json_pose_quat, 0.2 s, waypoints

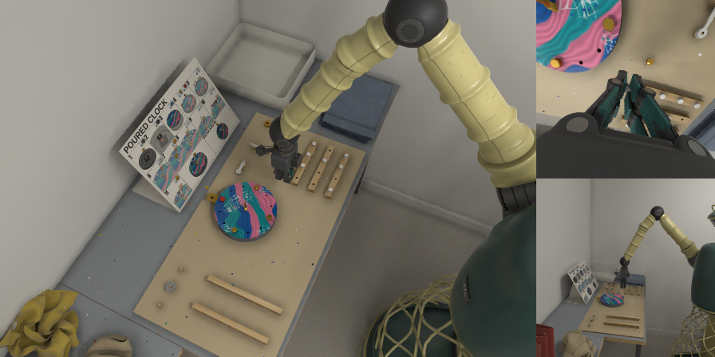R 663 -379 106, -1 -1 -100, -32 -95 1, 8. Base. Camera 616 369 1336, 7 -51 -86, -99 -11 -1
{"arm": {"position": [0.663, -0.379, 0.106], "rotation": [0.004, 0.986, -0.164, -0.006], "gripper": 0.008}, "base": [0.000, 0.000, 0.000]}

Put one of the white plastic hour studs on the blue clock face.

{"arm": {"position": [0.718, -0.366, 0.105], "rotation": [0.002, 0.986, -0.164, -0.002], "gripper": 0.000}}
